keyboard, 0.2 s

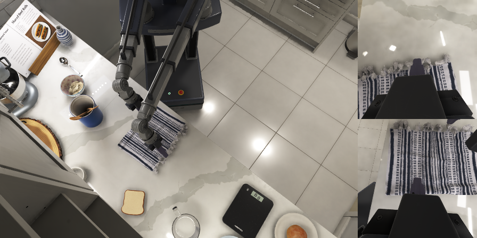R -179 1310 491, 43 83 -35, -63 0 -78, 0. L -73 1306 281, 44 82 -37, -64 -1 -77, 0. Camera 1343, 0 94 34, 100 0 0

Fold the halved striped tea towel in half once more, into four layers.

R> f7 s1 i2 j3 L> d1 f10 w2 i3 j3
